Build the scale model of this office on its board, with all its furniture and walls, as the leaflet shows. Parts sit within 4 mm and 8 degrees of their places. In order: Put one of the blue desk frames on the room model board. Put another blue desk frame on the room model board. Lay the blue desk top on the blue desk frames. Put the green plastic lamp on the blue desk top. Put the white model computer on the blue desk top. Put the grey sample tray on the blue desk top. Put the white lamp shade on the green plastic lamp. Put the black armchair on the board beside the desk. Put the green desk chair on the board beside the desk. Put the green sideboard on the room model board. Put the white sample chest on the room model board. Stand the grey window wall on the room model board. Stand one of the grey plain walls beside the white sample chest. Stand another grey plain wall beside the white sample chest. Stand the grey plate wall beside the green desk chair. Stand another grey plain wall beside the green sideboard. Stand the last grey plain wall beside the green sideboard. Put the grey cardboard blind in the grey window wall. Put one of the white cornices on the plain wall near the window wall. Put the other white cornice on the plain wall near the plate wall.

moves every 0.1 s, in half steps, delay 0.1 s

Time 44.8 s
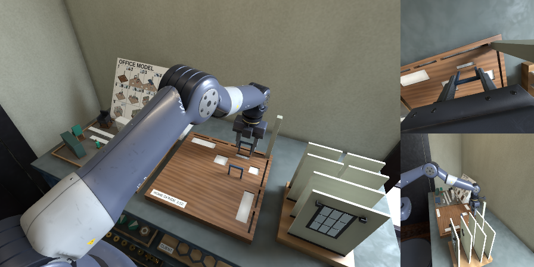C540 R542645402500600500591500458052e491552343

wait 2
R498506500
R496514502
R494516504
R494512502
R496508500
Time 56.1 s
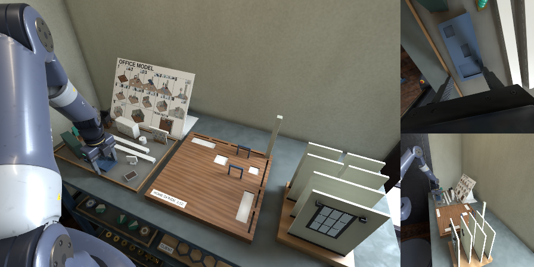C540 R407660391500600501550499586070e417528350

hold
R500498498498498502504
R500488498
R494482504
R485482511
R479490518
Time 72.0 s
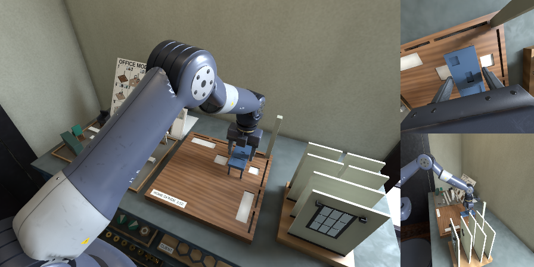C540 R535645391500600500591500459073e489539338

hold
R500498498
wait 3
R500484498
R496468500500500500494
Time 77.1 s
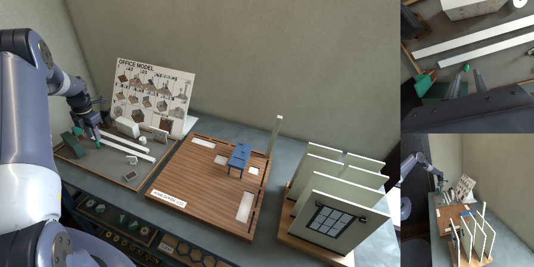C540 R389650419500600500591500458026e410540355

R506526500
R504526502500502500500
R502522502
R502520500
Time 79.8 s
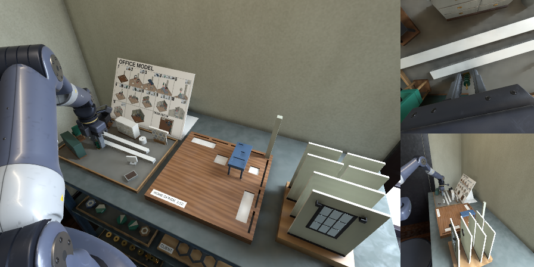C540 R390660421500600500590500457026e409547359

hold
hold
hold
R502498498502500500497
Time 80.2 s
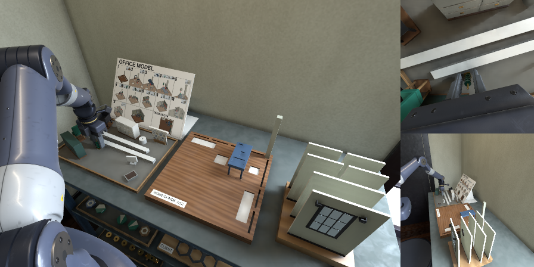C540 R389660421500600500590500457026e409548359

hold
hold
hold
hold
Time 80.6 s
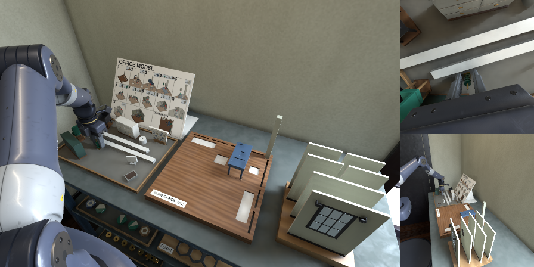C540 R389661421500600500590500457023e409548359

R500498498500500500497
hold
R500498498500500500497
hold
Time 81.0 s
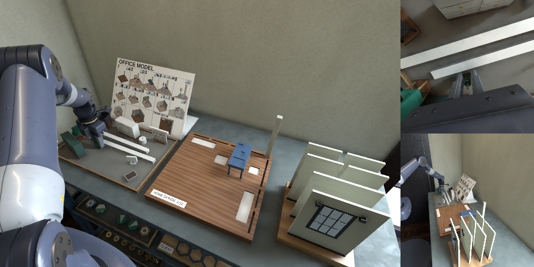C540 R389660421500600500590500457017e409548359

R502498498500500500497
hold
R500498498500500500497
R500498498
R500498498500500500497
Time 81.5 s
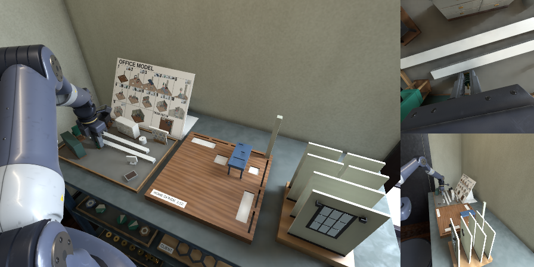C540 R389660421500600500590500457014e409548359

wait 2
R502482496
R502464496
R502444496
R506432494
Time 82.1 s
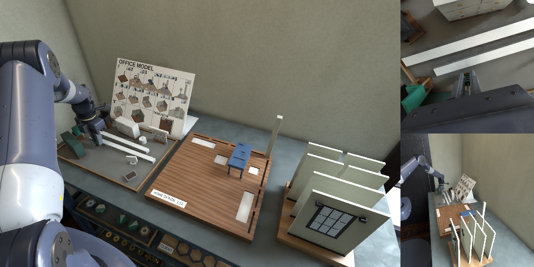C540 R389652420500600500590500457014e410543357

R525428494
R545434493
R565454491
R583476488
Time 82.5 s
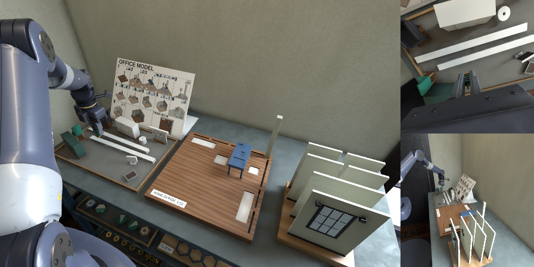C540 R401640419500600500590500457014e416532352

R589488489
R589488491
R589486489
R589486485
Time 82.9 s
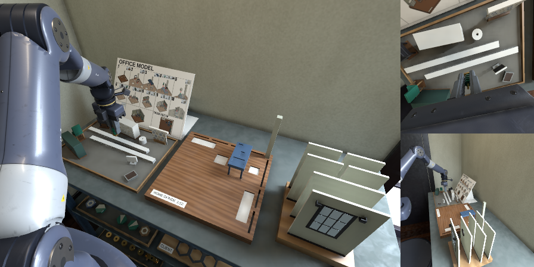C540 R418638417500600500590500457014e426527350

R587486484500498500500
R585486488
R587486490
R589486491
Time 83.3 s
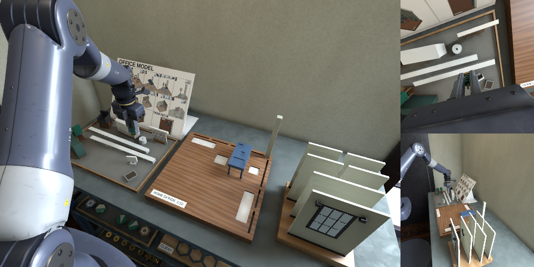C540 R437635414500600500591500458014e436524348

R589486489
R587486486
R589486485
R589490485
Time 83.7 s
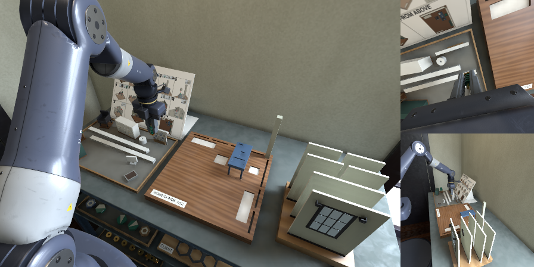C540 R457632412500600500591500458014e446522346

R591492487
R589494489
R589498491500498500500
R591500493
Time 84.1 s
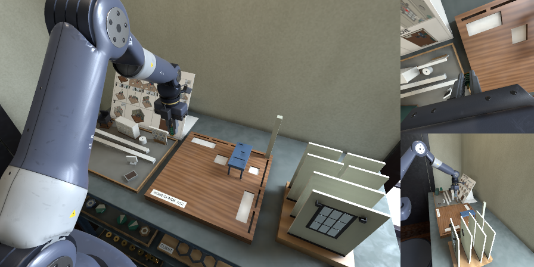C540 R477632409499600500591501458014e456523344

R591502489
R589502487
R589500489
R589500489
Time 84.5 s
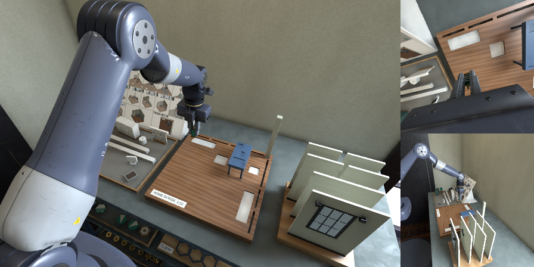C540 R497632407499600500591501458014e467527343

R585500488
R577496490
R571496491
R567496493
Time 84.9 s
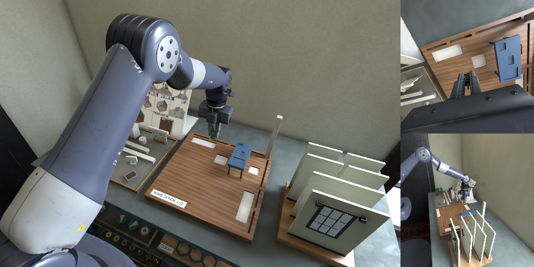C540 R516632405499600500591501458014e476532343

R560496496
R556498496
R551500494
R547500493500498500500
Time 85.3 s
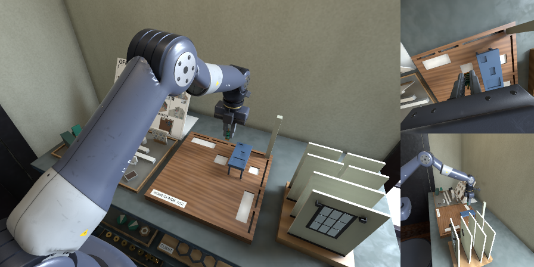C540 R527632404499600500591501458014e482538342

R541502493
R533504494
R527506494
R520508496500500498500
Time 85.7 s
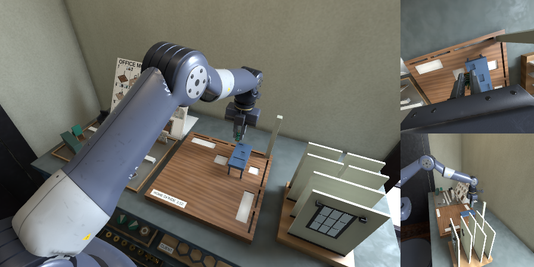C540 R536633403499600500591501459014e486542342

R514508495
R510508495
hold
hold
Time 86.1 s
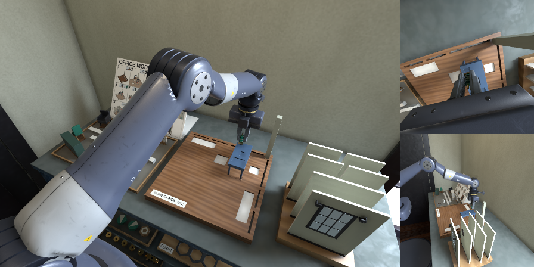C540 R538635402500600500591500459014e488544342

hold
hold
hold
R498498500
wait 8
R498500500
R498504500
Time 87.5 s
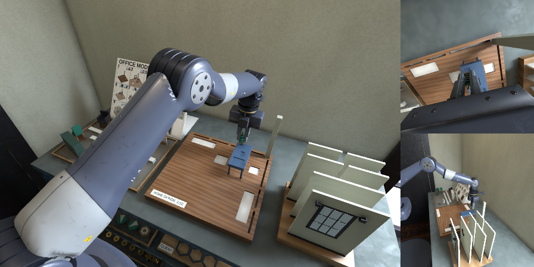C540 R537635403500600500591500459014e488544342

R498508500
R498508500
R498506500
R500506500
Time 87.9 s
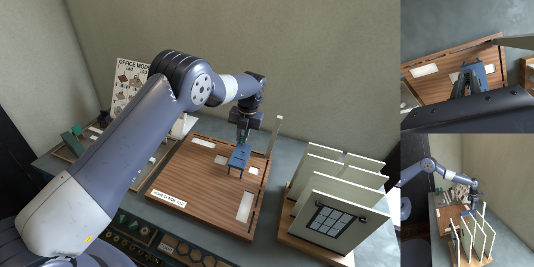C540 R537636403500600500591500459014e488545343

R500506500
R500506498
R500502498
hold
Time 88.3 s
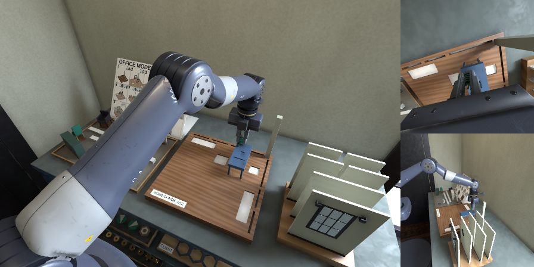C540 R537638403500600500591500459014e488546343

hold
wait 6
R498500498502498500500
hold
R500500498500500500500
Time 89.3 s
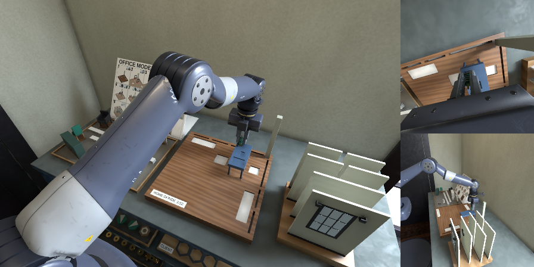C540 R537638403500600501592500460014e488546343

R500502498
R498504498
R498504498
R498504500
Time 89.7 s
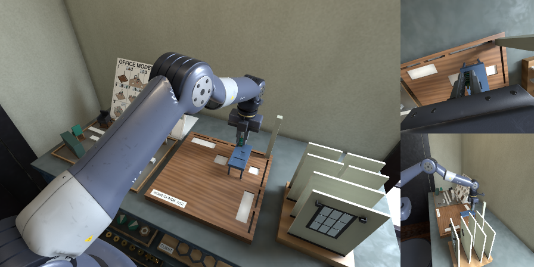C540 R537639403500600500592500460014e488546343

R498506500
R498508498
hold
hold
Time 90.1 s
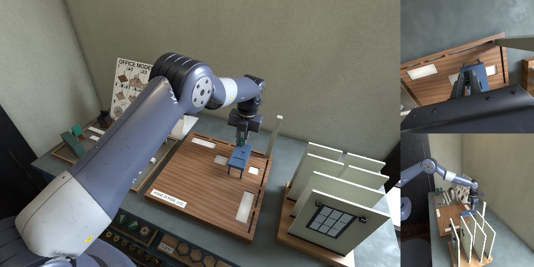C540 R537639403500600500592500460014e488546343

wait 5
R498506498
R498504496
hold
R500502498
hold
R500504500
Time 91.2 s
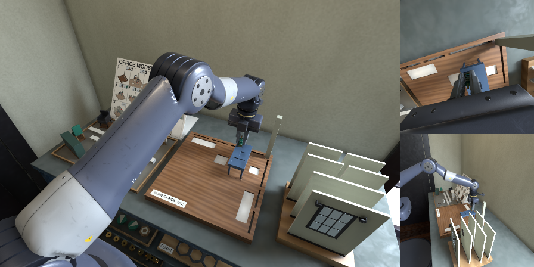C540 R537639403500600500592500460014e488546343

R502504500
hold
R500506498
R500508498
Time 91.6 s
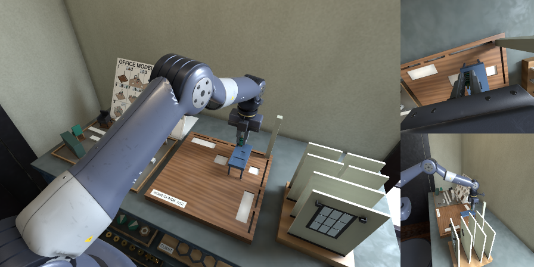C540 R537639403500600500591500460014e488547343

hold
hold
hold
hold
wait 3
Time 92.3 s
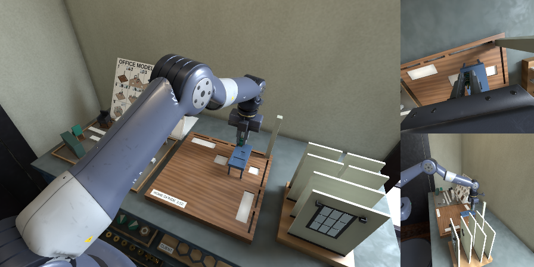C540 R538639403500600500592500460014e488547343

R500506498
R500502498
R500500498
R500498498
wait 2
R500498498
hold
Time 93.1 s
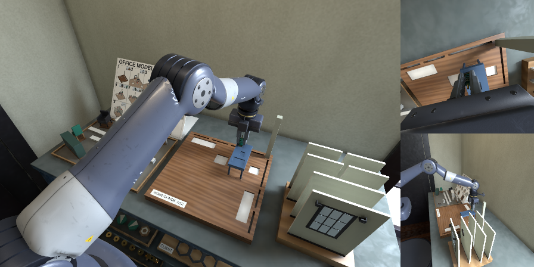C540 R538639403500600500592500460014e488547343

R500498498500502500500
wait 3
R498498498
hold
hold
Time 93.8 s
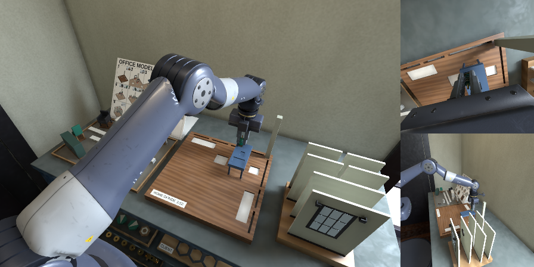C540 R538639403500600500591500459014e488547343

R498500500
R498502500
R498502498
R498502498
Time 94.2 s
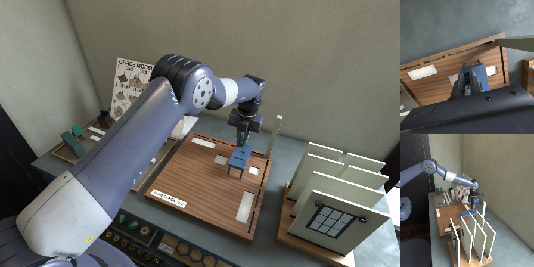C540 R537639403500600500591500459014e488547343

hold
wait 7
R500500498
R500502498
R498504498
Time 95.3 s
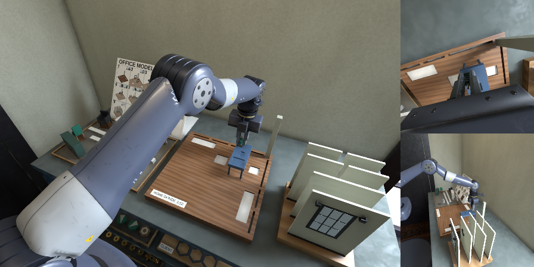C540 R537640403500600500591500459014e488547343

R498504498
hold
hold
hold
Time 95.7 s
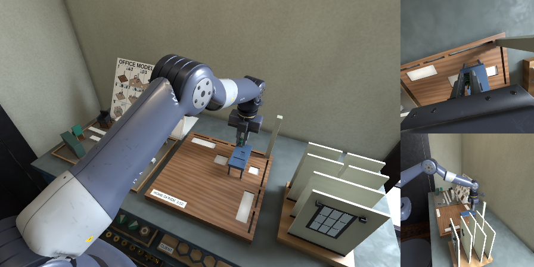C540 R537640403500600500591500459014e488547343

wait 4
R498502496500500500514
hold
R500500498
hold
hold
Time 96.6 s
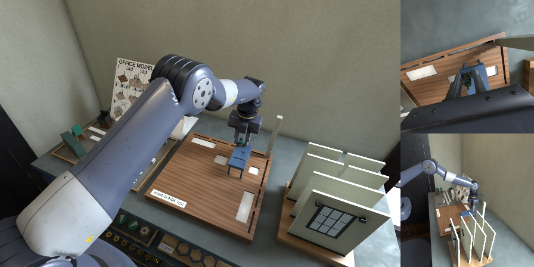C540 R537640403500600500591500459028e488547343

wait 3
R500480498
R498462500500498500497
R488444499500494500500
R476442500500488500497
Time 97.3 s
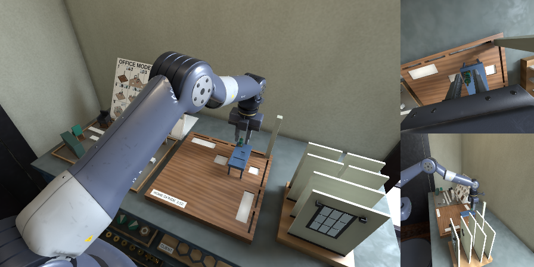C540 R537635403500600500592500460025e487543342

R460462501500478500497
R444488502500470500500
R435500505500466500500
R433502507500466500500
